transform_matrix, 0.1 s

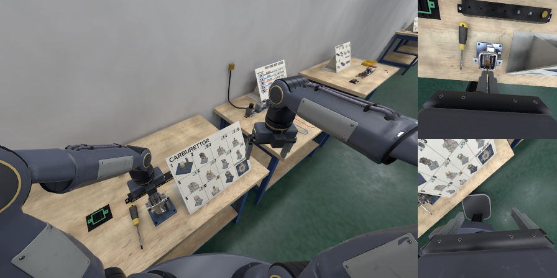R 391 -214 369, 0 0 -100, 0 -100 0, 110. L 365 189 188, 0 0 -100, 55 -84 0, 4. Base. Camera 55 -5 771, 72 -4 -69, -6 -100 0
right matrix: 1.000 -0.001 -0.001 0.391 -0.001 -1.000 0.001 -0.214 -0.001 -0.001 -1.000 0.369; gripper: 0.110
left matrix: 0.835 0.550 -0.001 0.365 0.550 -0.835 0.002 0.189 0.000 -0.002 -1.000 0.188; gripper: 0.004
base: 0.000 0.000 0.000

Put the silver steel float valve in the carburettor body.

right matrix: 1.000 -0.001 0.000 0.391 -0.001 -1.000 0.000 -0.214 0.000 0.000 -1.000 0.369
left matrix: 0.836 0.549 -0.001 0.366 0.549 -0.836 0.002 0.189 0.000 -0.002 -1.000 0.181; gripper: 0.000
